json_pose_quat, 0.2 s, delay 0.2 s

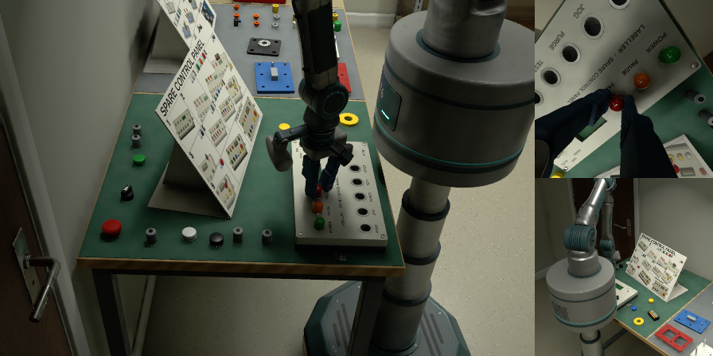R 336 124 65, -1 0 -100, 91 41 -1, 21. Base. Camera 568 1084 911, -10 -76 -64, -99 10 4
{"arm": {"position": [0.336, 0.124, 0.065], "rotation": [0.003, -0.544, -0.839, 0.002], "gripper": 0.021}, "base": [0.000, 0.000, 0.000]}

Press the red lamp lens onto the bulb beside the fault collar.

{"arm": {"position": [0.336, 0.124, 0.058], "gripper": 0.000}}
